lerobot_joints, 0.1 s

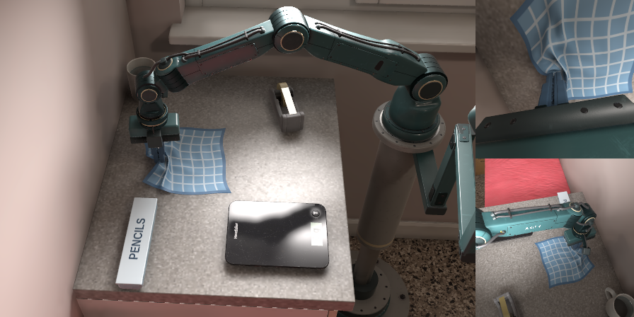R joints -12 58 57 0 64 94, 609 131 900, 0 0 -100, -99 -14 0, 2. Camera 371 1035 1909, 4 -67 -74, -100 -5 0
{"j1.pos": -12.0, "j2.pos": 58.4, "j3.pos": 57.1, "j4.pos": -0.4, "j5.pos": 64.5, "j6.pos": 94.3, "grip.pos": 2}

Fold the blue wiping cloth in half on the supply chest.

{"j1.pos": -12.1, "j2.pos": 55.1, "j3.pos": 63.4, "j4.pos": -0.4, "j5.pos": 61.4, "j6.pos": 94.3, "grip.pos": 0}
